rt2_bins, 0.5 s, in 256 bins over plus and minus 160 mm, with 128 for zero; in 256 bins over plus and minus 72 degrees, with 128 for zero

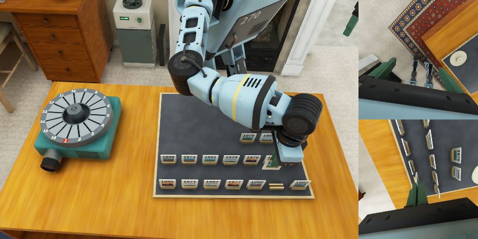R 584 -379 149, 0 0 -100, -81 58 0, 2. L 408 145 284, 0 0 -100, 0 -100 0, 110. Base. Camera 736 -804 818, -50 34 -80, 56 83 0

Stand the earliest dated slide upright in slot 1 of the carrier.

0 76 76 138 128 128 109 255 128 128 128 128 128 128 0 128 128 128
